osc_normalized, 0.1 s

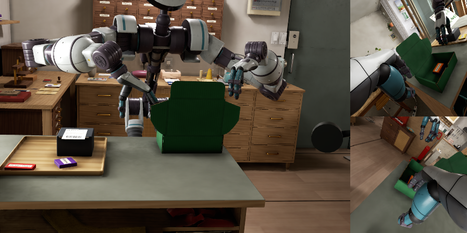R 696 -227 990, 0 0 -100, 6 100 0, 88, tips 21 3 153, 30 112 155, 6 112 155. L 674 186 1065, 26 -23 -94, -70 62 -34, 30, tips 21 -33 153, 30 -83 155, 6 -84 154. Base. Camera 2173 -510 1361, -93 27 -24, 27 96 6

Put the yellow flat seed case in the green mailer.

[-0.028, -0.139, -0.001, 0.000, 0.000, 0.000, -0.49, 0.000, 0.000, 0.000, 0.000, 0.000, 0.000, 0.000, 0.000, 0.000, 0.000, 0.000, 0.000, 0.000, 0.000, 0.000, 0.50, 0.000, 0.000, 0.000, 0.000, 0.000, 0.000, 0.000, 0.000, 0.000, 0.000, 0.000, 0.000]
